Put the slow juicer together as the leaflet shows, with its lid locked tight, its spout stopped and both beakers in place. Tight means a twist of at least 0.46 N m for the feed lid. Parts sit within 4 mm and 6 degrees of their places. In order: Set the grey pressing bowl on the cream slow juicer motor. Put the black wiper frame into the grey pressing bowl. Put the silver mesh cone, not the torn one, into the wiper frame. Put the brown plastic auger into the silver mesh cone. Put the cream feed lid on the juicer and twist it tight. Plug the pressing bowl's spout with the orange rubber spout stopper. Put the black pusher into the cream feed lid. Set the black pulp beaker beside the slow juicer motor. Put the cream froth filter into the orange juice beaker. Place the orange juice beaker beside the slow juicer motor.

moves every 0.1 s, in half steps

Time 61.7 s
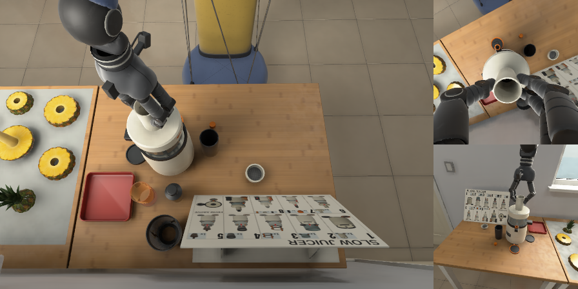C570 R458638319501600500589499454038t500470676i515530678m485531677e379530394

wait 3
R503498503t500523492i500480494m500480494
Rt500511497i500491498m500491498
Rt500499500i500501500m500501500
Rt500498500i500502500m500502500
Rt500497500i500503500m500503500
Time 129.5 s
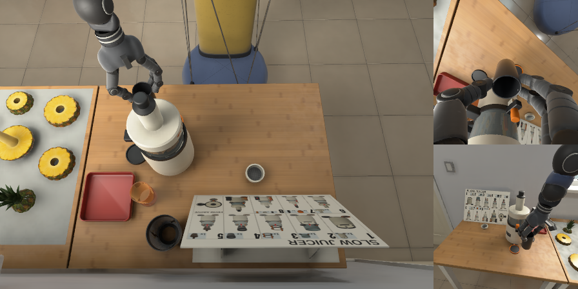C570 R440674352513598484581499559049t500464676i515535677m485536678e343548417

R420512430499446502500e433610523
R426514423498446501500e462578510
R435516422498444501500e481562495
R453518424498442501500e500540477
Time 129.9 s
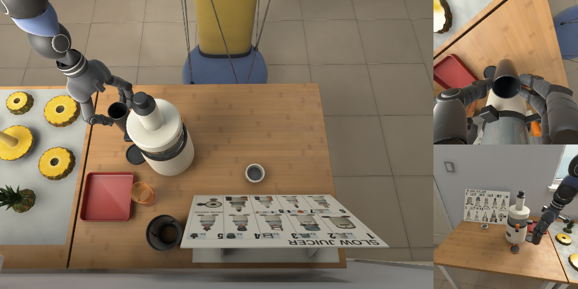C570 R425677339518598489556499583049t500464676i515535677m485536678e334566419

R472522430498442501500
R498524433498444501500
R520526437498446501500
R536524452498460501500
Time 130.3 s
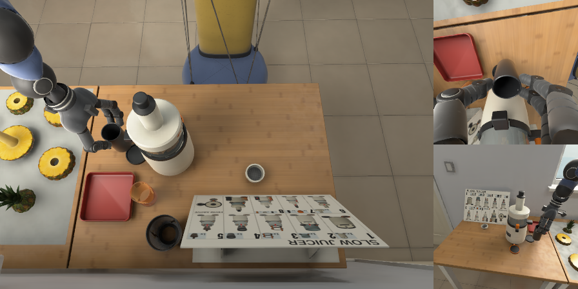C570 R421683322521598498513499599049t500464676i515535677m485536678e341567408

R544520471498474501500e543498452
R541512489e530500467
R532504498e518502480
R520500502498500499500
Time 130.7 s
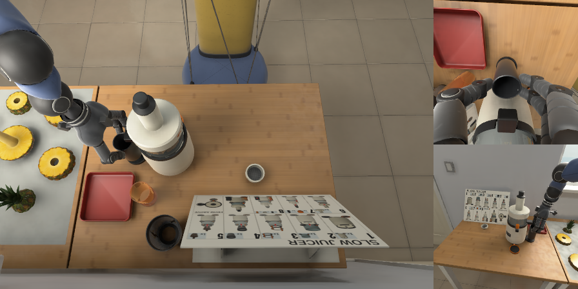C570 R429687318520598500501499600049t500464676i515535677m485536678e348567400

hold
hold
R501496502
hold
R503506503501500502500
